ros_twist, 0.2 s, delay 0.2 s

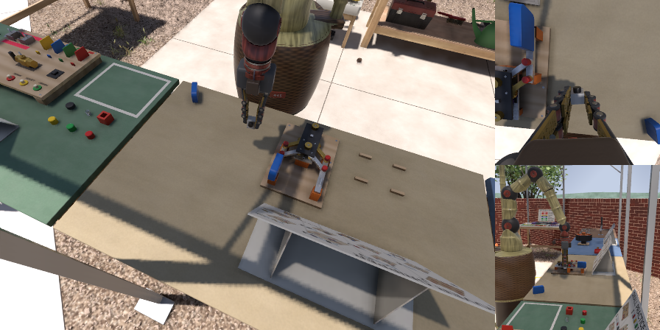R 422 -91 961, 0 -2 -100, -15 -99 2, 25. Base. Camera 950 -89 1501, -55 -1 -83, -7 100 4

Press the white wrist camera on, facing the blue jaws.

twist: {linear: {x: 0.019, y: 0.281, z: 0.033}, angular: {x: -0.01, y: 0.04, z: -0.27}}
gripper: {position: 0.014}
cmd_vel: {linear: {x: 0.000, y: 0.000}, angular: {z: 0.00}}
